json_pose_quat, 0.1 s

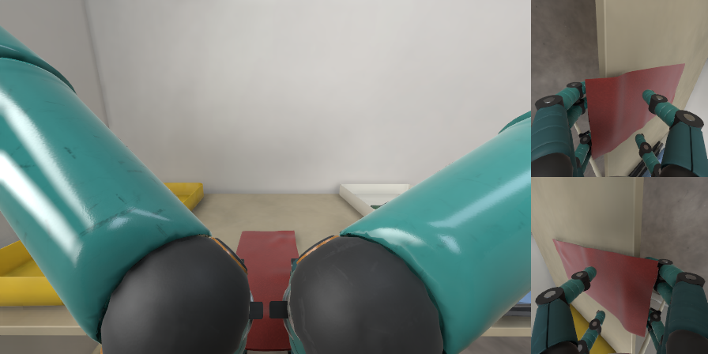R 433 -50 10, 63 0 -78, -78 0 -63, 64, tips 0 -41 145, 12 40 146, -12 40 146. L 433 45 9, 63 0 -78, 78 -1 63, 64, tips 0 41 145, 12 -40 147, -12 -40 147. Base. Head 0 14. Camera 201 0 287, 97 0 -25, 0 -100 0
{"right": {"position": [0.433, -0.050, 0.010], "rotation": [0.236, -0.666, 0.667, -0.237], "gripper": 0.064, "thumb": [0.000, -0.041, 0.145], "index": [0.012, 0.040, 0.146], "middle": [-0.012, 0.040, 0.146]}, "left": {"position": [0.433, 0.045, 0.009], "rotation": [0.234, 0.670, 0.664, 0.236], "gripper": 0.064, "thumb": [0.000, 0.041, 0.145], "index": [0.012, -0.040, 0.147], "middle": [-0.012, -0.040, 0.147]}, "base": [0.000, 0.000, 0.000], "head": [0.002, 0.250]}

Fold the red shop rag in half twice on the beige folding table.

{"right": {"position": [0.433, -0.050, 0.017], "rotation": [0.230, -0.668, 0.669, -0.231], "gripper": 0.065, "thumb": [0.000, -0.042, 0.145]}, "left": {"position": [0.433, 0.045, 0.017], "rotation": [0.228, 0.672, 0.666, 0.230], "gripper": 0.065, "thumb": [0.000, 0.042, 0.145], "middle": [-0.012, -0.041, 0.147]}}
